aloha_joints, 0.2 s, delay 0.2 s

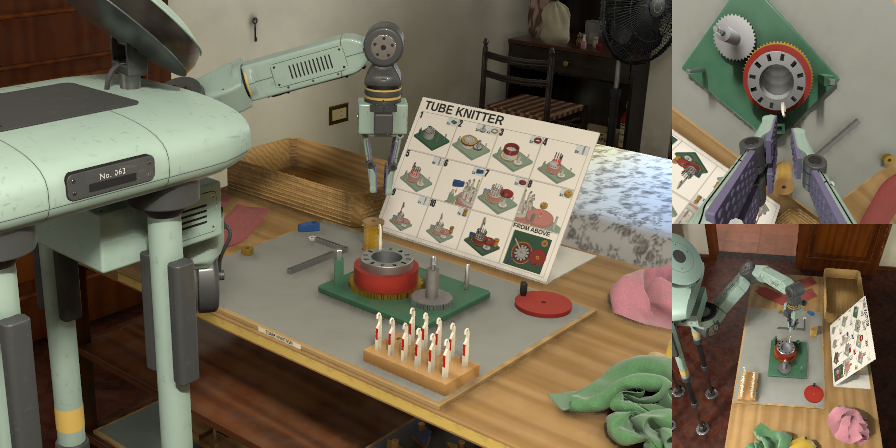R joints -54 117 68 96 60 107 -95, 671 -10 209, 0 0 -100, -69 72 0, 13. Torso joints 580. Base. Camera -648 -1124 763, 69 64 -34, 68 -73 1
[-0.950, 2.039, 1.178, 1.676, 1.042, 1.865, -1.662, 0.11, 0.580, 0.000, 0.000, 0.000]

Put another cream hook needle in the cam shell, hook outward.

[-0.857, 2.080, 1.059, 1.568, 0.999, 2.016, -0.991, 0.11, 0.581, 0.000, 0.000, 0.000]
